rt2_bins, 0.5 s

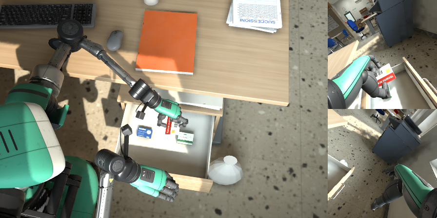R 555 14 555, 0 0 -100, 100 0 0, 96, tips 15 -12 123, 21 106 124, 4 106 125, -13 107 122, -28 104 102. L 568 309 321, 15 -23 -96, -99 -5 -15, 30, tips 16 -16 108, 16 -79 108, 6 -44 64, -10 -42 58, -22 -41 52. Camera 635 -256 1577, -8 45 -89, 99 16 -1

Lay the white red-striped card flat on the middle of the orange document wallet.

0 128 128 128 128 128 128 0 128 128 128 128 128 128 128 128 128 128 128 128 128 128 128 100 190 190 127 125 133 214 128 128 128 128 128 128 128 128 128 128 128 128 128 128 128
